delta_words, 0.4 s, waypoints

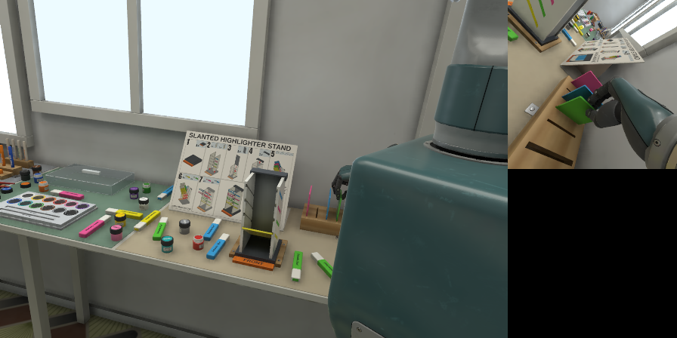R 332 419 1041, -14 94 30, -96 -20 18, 0, tips 16 41 123, 24 53 125, 6 53 125, -9 40 61, -21 40 55. Base. Camera 542, 3 32 95, 100 -8 0

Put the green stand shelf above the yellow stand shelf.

R up 30 near 1 tipaway 0t507543471i493476487m497477484r500500498l500500498 B500500500
